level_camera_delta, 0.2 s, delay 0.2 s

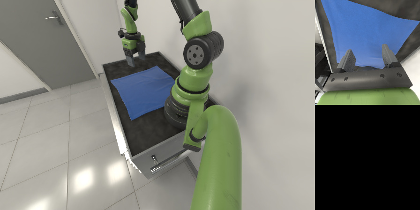R -105 270 513, 0 100 0, 57 0 82, 70. Camera 401, 0 78 63, 100 0 0

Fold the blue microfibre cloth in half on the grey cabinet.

R505594512501538501500
